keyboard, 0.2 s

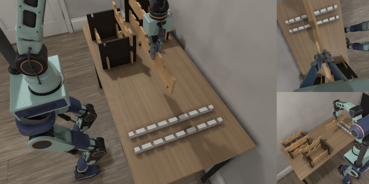R 75 576 636, 1 100 0, -94 1 -35, 11. Base. Camera 1642, 1 80 60, 100 -1 0

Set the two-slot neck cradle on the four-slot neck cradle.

> a31 r6 w36 x11
